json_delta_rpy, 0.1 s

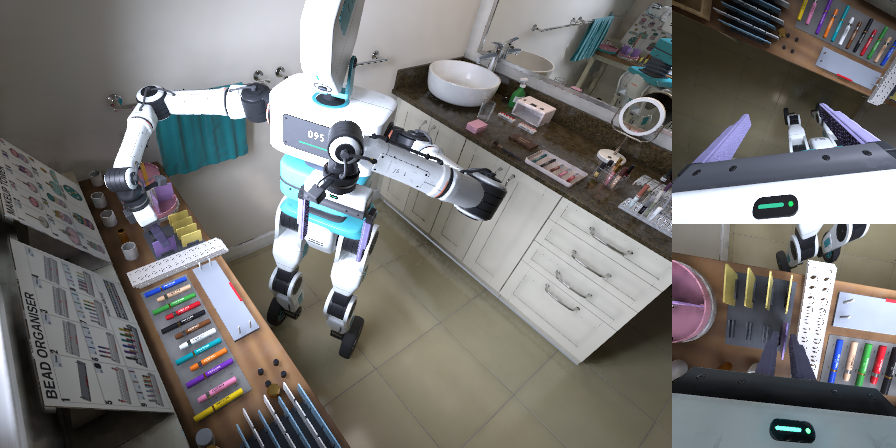R 388 -383 69, -18 11 -98, 50 87 0, 20. L 407 168 353, 0 0 -100, 0 -100 0, 128. Base. Camera 965 352 961, -70 -22 -68, -40 91 10

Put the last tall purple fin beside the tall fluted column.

{"right": {"grip": 0.00}}
